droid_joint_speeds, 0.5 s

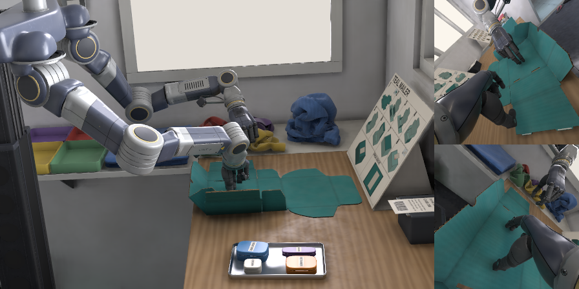R joints 24 62 -91 61 100 -55 -65, 510 -15 16, 1 2 -100, -1 100 2, 89, tips 15 -5 125, 24 98 125, 6 98 125, -10 40 66, -21 39 60. L joints 38 42 -40 64 71 -84 -82, 552 193 61, 14 -15 -98, -19 97 -17, 36, tips 16 -11 115, 16 -80 112, 6 -44 74, -10 -40 66, -21 -39 60. Torso joints 621. Base. Camera 538 -1770 810, -3 94 -34, 100 1 -6

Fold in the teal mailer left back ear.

[0.00, 0.00, 0.00, 0.00, 0.00, 0.00, 0.00, 0.24, 0.000, 0.000, 0.000, 0.000, 0.000, 0.000, 0.003, 0.002, 0.000, 0.000, 0.000, 0.000, 0.000, 0.000, 0.000, -0.49, 0.31, 0.11, -0.91, 0.09, 0.38, -0.27, 0.79, 0.001, -0.016, -0.005, 0.002, 0.017, -0.005, 0.000, 0.000, -0.002, 0.000, -0.001, -0.004, 0.000, 0.000, -0.002, 0.000, 0.000, 0.000, 0.000]
